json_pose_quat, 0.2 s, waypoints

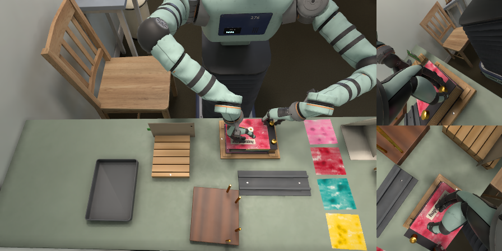R 548 1 92, 17 80 -57, -12 -56 -82, 35, tips 12 15 104, 20 63 105, 5 64 105. L 479 102 76, 0 1 -100, 16 99 1, 13, tips 13 -26 104, 20 -51 106, 5 -54 105. Base. Camera 893 -164 883, -45 -6 -89, -2 100 -5
{"right": {"position": [0.548, 0.001, 0.092], "rotation": [0.461, -0.881, 0.093, -0.051], "gripper": 0.035, "thumb": [0.012, 0.015, 0.104], "index": [0.020, 0.063, 0.105], "middle": [0.005, 0.064, 0.105]}, "left": {"position": [0.479, 0.102, 0.076], "rotation": [0.000, 0.080, 0.997, 0.005], "gripper": 0.013, "thumb": [0.013, -0.026, 0.104], "index": [0.020, -0.051, 0.106], "middle": [0.005, -0.054, 0.105]}, "base": [0.000, 0.000, 0.000]}

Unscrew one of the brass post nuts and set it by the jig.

{"right": {"position": [0.549, 0.001, 0.088], "rotation": [0.464, -0.879, 0.093, -0.050], "gripper": 0.041, "middle": [0.006, 0.074, 0.106]}, "left": {"position": [0.481, 0.101, 0.076], "rotation": [0.001, -0.154, 0.988, 0.001], "gripper": 0.000, "thumb": [0.014, -0.036, 0.101], "index": [0.019, -0.045, 0.104], "middle": [0.005, -0.046, 0.103]}}
